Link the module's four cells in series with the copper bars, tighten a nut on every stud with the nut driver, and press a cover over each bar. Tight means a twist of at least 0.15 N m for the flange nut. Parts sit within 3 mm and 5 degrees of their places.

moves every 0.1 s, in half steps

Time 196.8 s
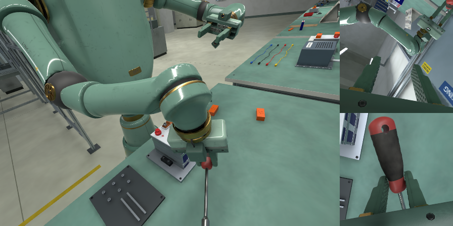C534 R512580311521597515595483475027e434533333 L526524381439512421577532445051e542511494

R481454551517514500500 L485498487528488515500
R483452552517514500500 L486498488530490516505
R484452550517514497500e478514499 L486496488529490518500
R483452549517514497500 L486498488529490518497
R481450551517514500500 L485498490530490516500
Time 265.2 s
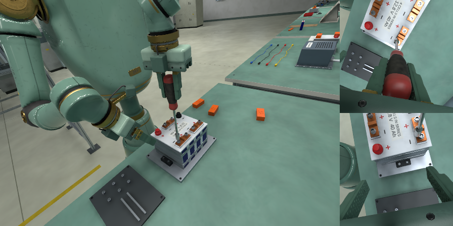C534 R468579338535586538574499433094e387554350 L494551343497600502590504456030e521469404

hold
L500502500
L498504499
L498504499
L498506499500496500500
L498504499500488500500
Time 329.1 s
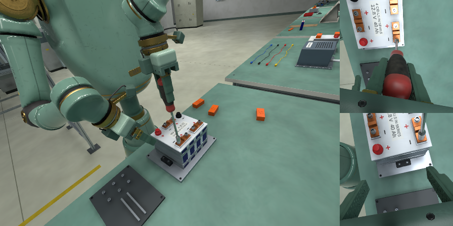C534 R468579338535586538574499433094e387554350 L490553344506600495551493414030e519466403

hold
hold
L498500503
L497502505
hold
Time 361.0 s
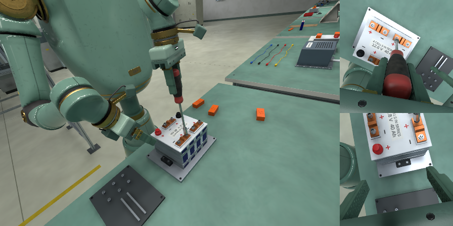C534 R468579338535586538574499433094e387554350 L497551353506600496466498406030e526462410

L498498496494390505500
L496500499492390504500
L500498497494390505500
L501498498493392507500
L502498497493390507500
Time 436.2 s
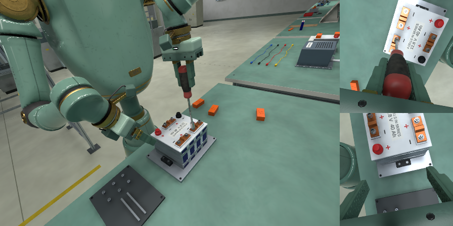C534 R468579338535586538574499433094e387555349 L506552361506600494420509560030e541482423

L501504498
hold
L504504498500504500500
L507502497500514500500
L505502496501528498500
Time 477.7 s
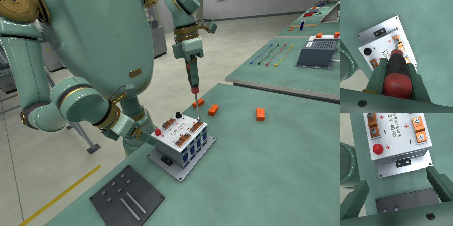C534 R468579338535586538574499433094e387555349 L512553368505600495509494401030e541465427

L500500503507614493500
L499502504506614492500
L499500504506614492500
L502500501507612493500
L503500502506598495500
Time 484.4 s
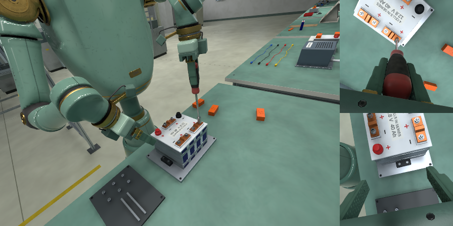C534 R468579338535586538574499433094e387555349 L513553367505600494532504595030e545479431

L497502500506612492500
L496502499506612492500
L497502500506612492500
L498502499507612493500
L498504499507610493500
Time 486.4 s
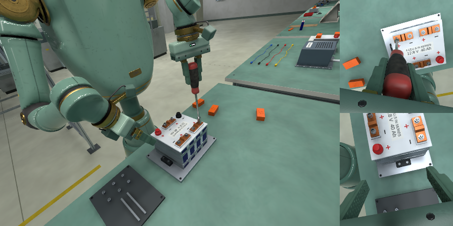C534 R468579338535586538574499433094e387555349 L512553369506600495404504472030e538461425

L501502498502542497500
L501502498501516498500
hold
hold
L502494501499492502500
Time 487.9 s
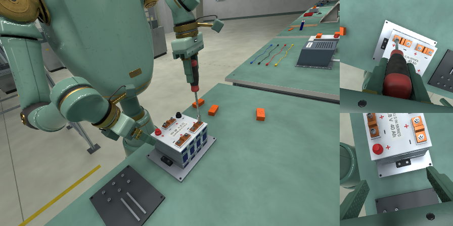C534 R468579338535586538574499433094e387555349 L512552369506600495455498411030e539462426

L497500498494390505500
L498498496494390505500
L500498500493390507500
L503498500493392507500
L503500500493390507500
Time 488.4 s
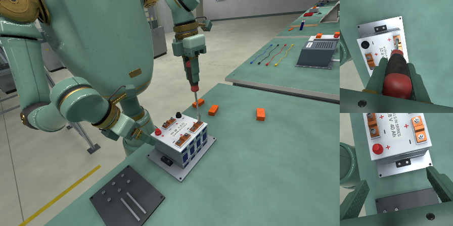C534 R468579338535586538574499433094e387555349 L511551368505600495549493413030e541466427

L501500498494390505500
L500498497494390505500
L500498497494390505500
L501500498494390505500
L503500502493390507500e505514506
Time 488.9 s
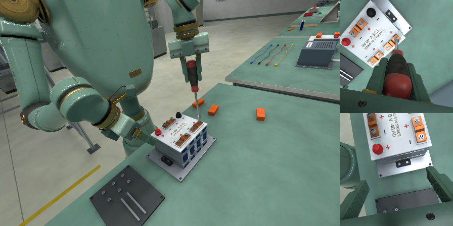C534 R468579338535586538574499433094e387555349 L512552367505600494600494495030e543471428

Re500500500 L505500503493390507500
L502498501494390505500
L502496501494390505500
L502500501495392507500
L503498502493392507500
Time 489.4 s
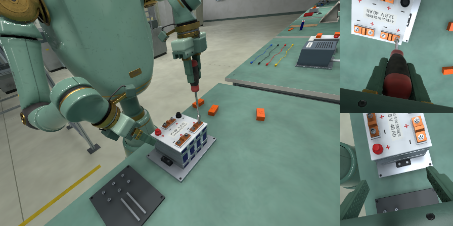C534 R468579338535586538574499433094e387555349 L513551367506600494559502581030e544475430

L500500503494390505500
L499500504494390505500
L498500503494390505500
L499500504493392507500
L502498501495408507500
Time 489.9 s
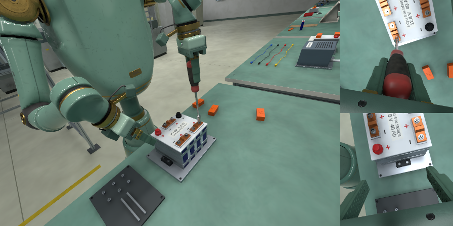C534 R468579338535586538574499433094e387555349 L513552368506600494465508593030e546482432

L499498502497428505500
L499500502498458503500
hold
L500498500500498500500
hold
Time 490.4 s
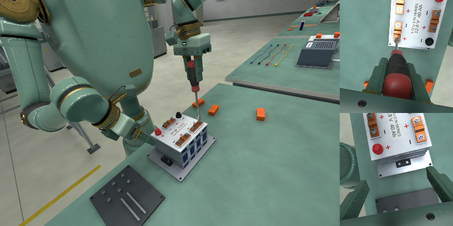C534 R468579338535586538574499433094e387555349 L513552368506600494436508576030e546485433

hold
L497500500
L496502502
L497504500
hold
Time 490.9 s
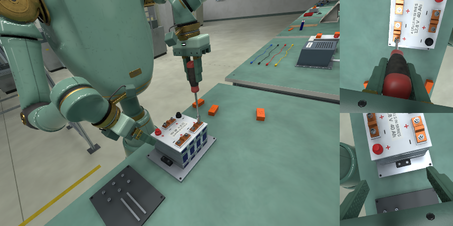C534 R468579338535586538574499433094e387555349 L513552368506600494436508576030e546485432

L500502500
L501504498
hold
L502502497500502500500
L504502498500510500500
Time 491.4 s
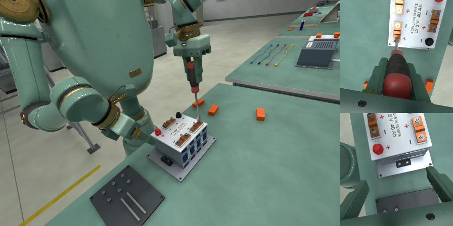C534 R468579338535586538574499433094e387555349 L513552368506600495437507577030e546485432

L503502500498520499500
L502502497500532497500
L498502499501544496500
L502500497502556497500
L502500497502568497500
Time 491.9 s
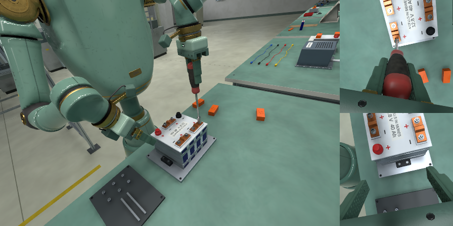C534 R468579338535586538574499433094e387555349 L514553367505600495470506595030e546483432

L502500497503586495500
L498502499503604492500
L496502499504614491500
L494502501504616491500
L496502499506616492500
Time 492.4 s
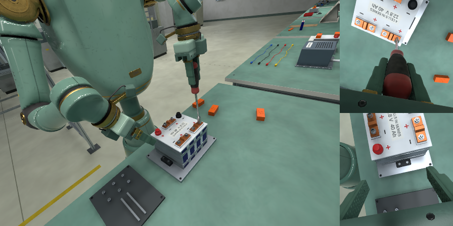C534 R468579338535586538574499433094e387555349 L513553367506600494560502580030e544477430

L500502497506610495500
L500502497505586496500
L500502500502558497500
L500498500500500500500
hold
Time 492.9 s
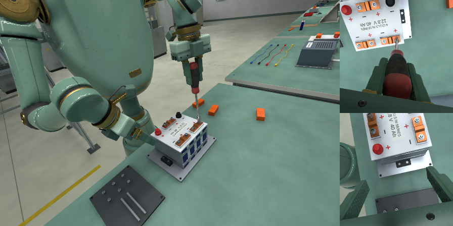C534 R468579338535586538574499433094e387555349 L512553367505600494589499546030e544474429

hold
hold
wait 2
L500500500500506500500
L500502500500512500500
L498504499501518498500
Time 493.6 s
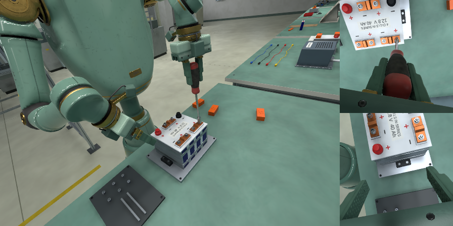C534 R468579338535586538574499433094e387555349 L513553367504600494590499544030e544474429

L498506499501520498500
L498506499501520498500
L502506501500520500500
L500500500500498500500
hold
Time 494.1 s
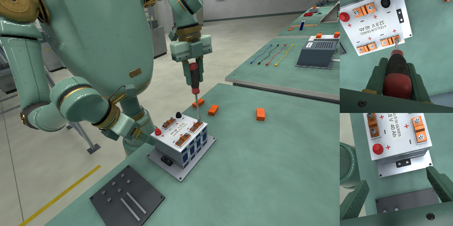C534 R468579338535586538574499433094e387555349 L512553366504600495594498533030e543474428

hold
hold
hold
L503490502499494502500
L503480502499488502500
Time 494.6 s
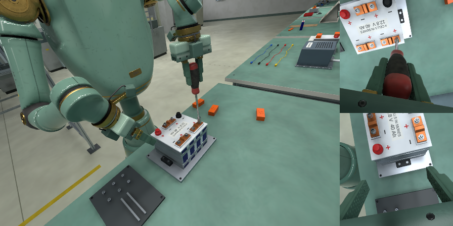C534 R468579338535586538574499433094e387555349 L512553366504600495593498537030e543474428

L497476505498490499500
L491480506498494496500
L492486504498484499500
L490494503499468502500
L480500508498450503500
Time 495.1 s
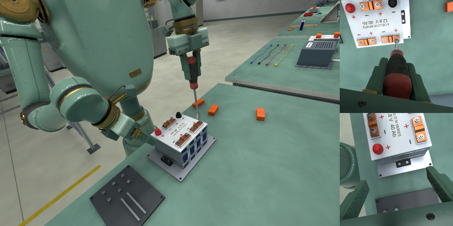C534 R468579338535586538574499433094e387555349 L511549367506600494586498551030e544472429

L463502518495440504500
L444500524495434504500
L436498525497434505500
L429498531497434505500
L429498531497434505500
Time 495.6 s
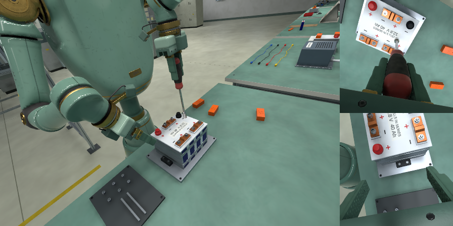C534 R468579338535586538574499433094e387555349 L498549373506600493545503589030e543476427

L434500524498432503500
L447500519498432503500
L469502513497432505500
L484506508497434505500
L494508505498444503500
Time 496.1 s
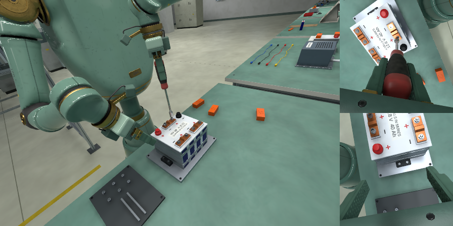C534 R468579338535586538574499433094e387555349 L486550377506600494485507599030e540483423

L498508503498458503500
L500504500499476502500
hold
hold
L499500502498500499500
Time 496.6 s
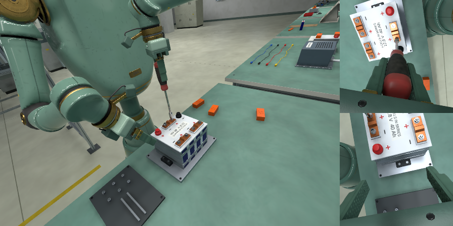C534 R468579338535586538574499433094e387555349 L486551377506600495466507594030e540486423

hold
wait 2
L499498502
L497500500
L497502500
hold
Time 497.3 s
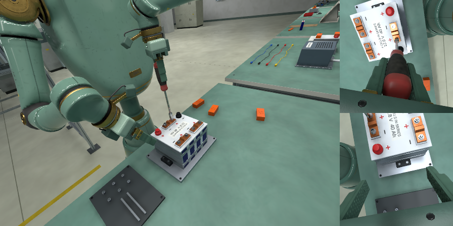C534 R468579338535586538574499433094e387555349 L486551377507600494466508594030e540486423

L500502500
hold
L503502500
L504502498500502500500
L504500498500510500500
L503500495501520498500
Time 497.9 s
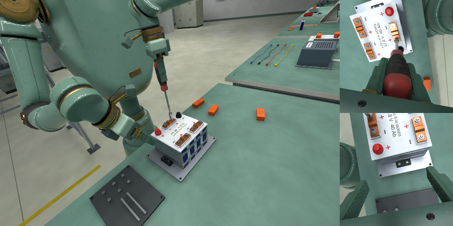C534 R468579338535586538574499433094e387555349 L486551377506600494468507595030e541486423

L505500496501532498500
L501500496502544497500
L501500498501554496500
L501500498501562496500
L498500499502580494500
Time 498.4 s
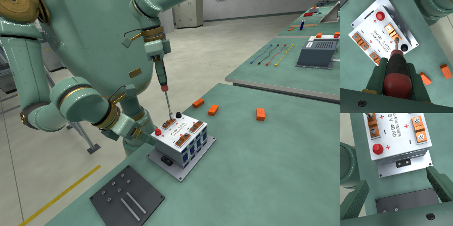C534 R468579338535586538574499433094e387555349 L487552377505600495509505599030e540482422

L496500499503596492500
L496500499503604492500
L496500499505606493500
L497500500505608493500
L497502500505606493500
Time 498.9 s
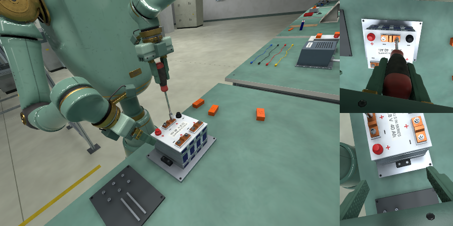C534 R468579338535586538574499433094e387555349 L485552376505600494585498553030e538474420

L497502500505606493500
L497502500505606493500
L498500499506606495500
L498500499506606495500
L496500502505606493500
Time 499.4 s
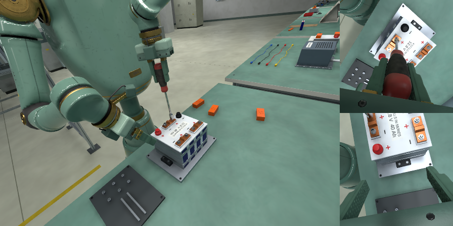C534 R468579338535586538574499433094e387555349 L485552377505600495592494461030e535467418

L496502502505608493500
L496502502505608493500
L498500503505606493500
L498500503505606493500
L500500500506606495500
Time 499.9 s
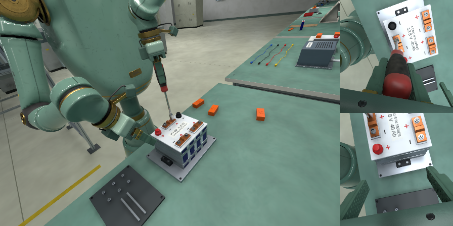C534 R468579338535586538574499433094e387555349 L484553378506600495519494402030e531460416

L500500500506604495500
L500500500506606495500
L500500503505608493500
L502500504503606495500
L503500502503606495500
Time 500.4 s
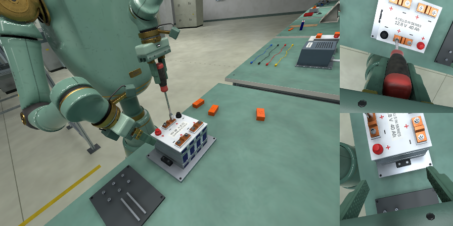C534 R468579338535586538574499433094e387555349 L485553378506600495431501428030e528455415

L501500498506604495500
L503500500503590495500
L503500500502570497500
L501500498501538498500
L501500498500514500500
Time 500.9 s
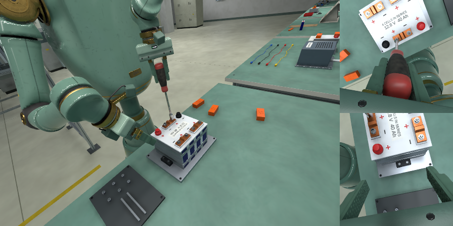C534 R468579338535586538574499433094e387555349 L486553378506600495401506489030e526452415

hold
hold
L496496502498492499500
L497492500497486500500
L497490500
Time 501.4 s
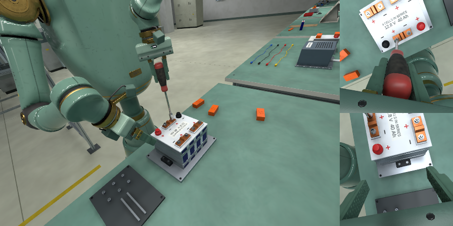C534 R468579338535586538574499433094e387555349 L486552378507600495401506485030e526451415

L498490499499492502500
L497494500496472502500
L497498500496446502500
L496500502495420504500
L498500499495402507500
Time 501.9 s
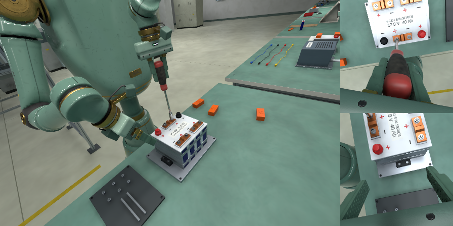C534 R468579338535586538574499433094e387555349 L485551378507600495413503451030e527452416

L500500500494392508500
L497500500493390507500
L494498498494390505500
L495498497494390505500
L498500499493390507500
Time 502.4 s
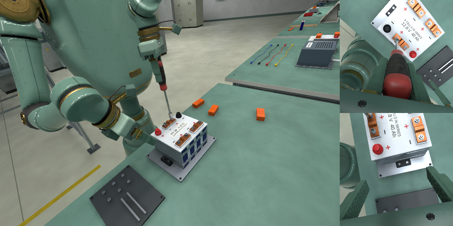C534 R468579338535586538574499433094e387555349 L484551378506600495493496400030e530457416

L501500498493390507500
L500498497494390505500
L500498497494390505500
L501498496494390505500
L503498500493390507500
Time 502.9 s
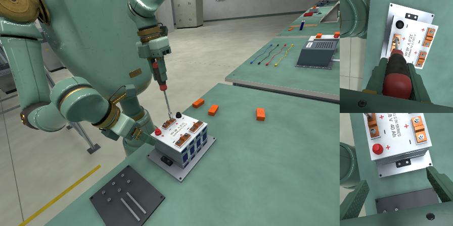C534 R468579338535586538574499433094e387555349 L484551377505600495580493440030e534464417

L503498500494390505500
L502500501494390505500e509522504
L500500500494392505500
L503498502493392507500
L505498503493390507500
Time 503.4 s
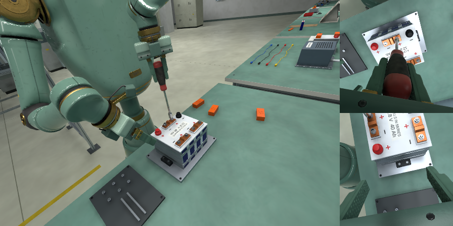C534 R468579338535586538574499433094e387556348 L485551376505600494594497534030e537471419

L502500504494390505500
L502500501495390507500
L499498502494390505500
L500498503494390505500
L500500503494390505500
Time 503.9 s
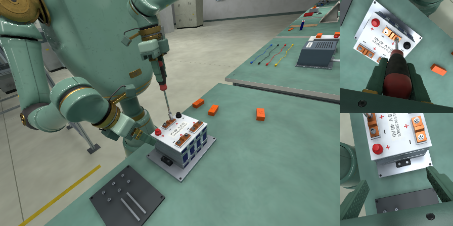C534 R468579338535586538574499433094e387556348 L485551377506600494523505597030e539480421

L501500506493390507500
L501500506493394507500
L500500503495408507500
L499500502497428505500
L497498500499458502500
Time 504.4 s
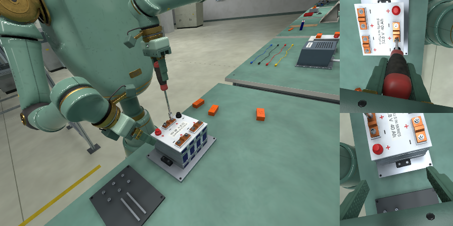C534 R468579338535586538574499433094e387556348 L486551378506600494441508580030e541489424

hold
L499500502500498500500
hold
hold
hold
